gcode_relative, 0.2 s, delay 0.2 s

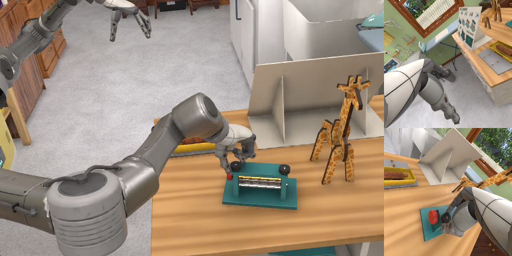R 703 -124 111, 2 1 -100, 90 43 3, 18, tips 15 27 134, 16 74 135, 7 47 80, -11 43 71. L 490 464 266, 0 0 -100, -100 0 0, 104, tips 9 10 133, 25 -112 135, 6 -113 135, -11 -113 131. Camera 510 -903 758, 10 83 -55, 98 -17 -8

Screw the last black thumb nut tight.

T1 G91 G1 X0.5 Y0.2 Z0.0 A-0.1 B0.2 C10.7 S17.6
